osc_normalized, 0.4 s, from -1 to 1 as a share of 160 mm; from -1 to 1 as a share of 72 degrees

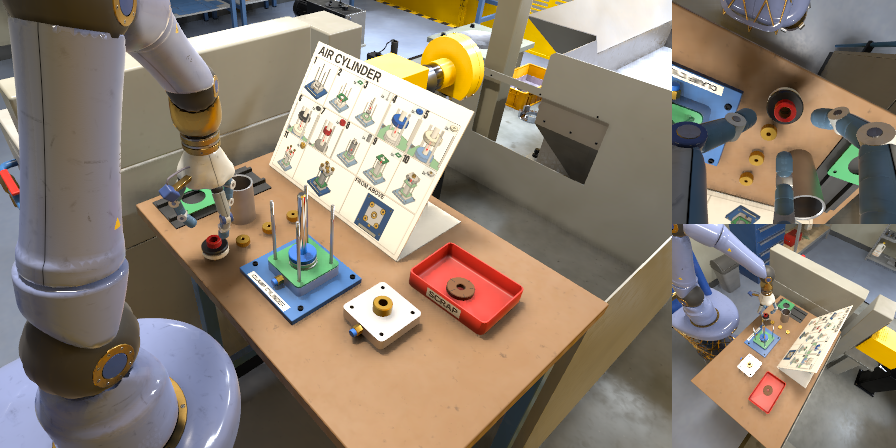R 358 211 88, 0 1 -100, 19 98 1, 55, tips 0 -38 147, 33 19 146, -26 15 146. Base. Camera 1 -407 646, 57 52 -64, 69 -72 3

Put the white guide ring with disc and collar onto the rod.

[-0.005, 0.002, -0.102, 0.000, 0.000, 0.000, 0.23, 0.000, 0.000, 0.000, 0.000, 0.000, 0.000, 0.000, 0.000, 0.000, 0.000, 0.000, 0.000]
